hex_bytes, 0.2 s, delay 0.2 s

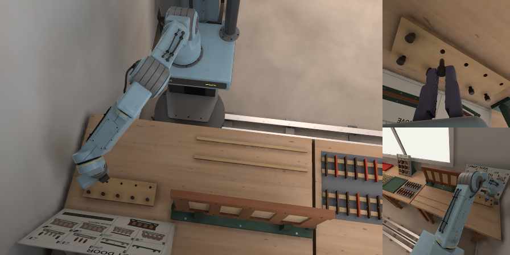R -342 1206 352, 0 100 0, 79 0 61, 11. Base. Camera 1287, -2 91 41, 100 2 0

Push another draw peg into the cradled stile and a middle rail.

7C983C80583B7FB7F5FE8800800800
